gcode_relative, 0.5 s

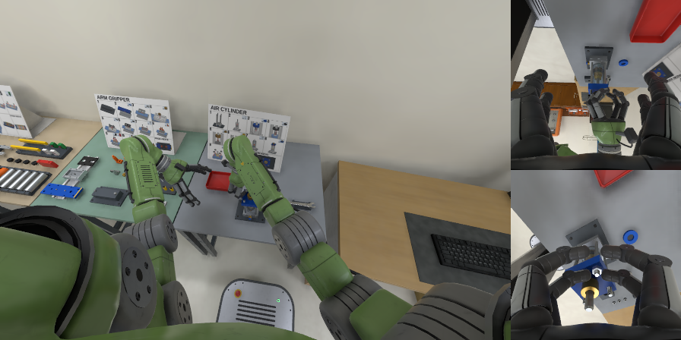R 489 122 148, 0 0 -100, 90 -44 0, 12, tips 18 -14 130, 18 14 130, -18 15 130, -18 -15 130. L 449 281 201, 0 -65 -76, 100 0 0, 126, tips 18 74 147, 18 -74 147, -18 -74 147, -18 74 147. Base. Camera 106 13 835, 58 8 -81, 14 -99 0

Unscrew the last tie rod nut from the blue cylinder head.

T1 G91 G1 X5.4 Y-3.6 Z0.0 A-0.1 B0.1 C-19.3 S14.7
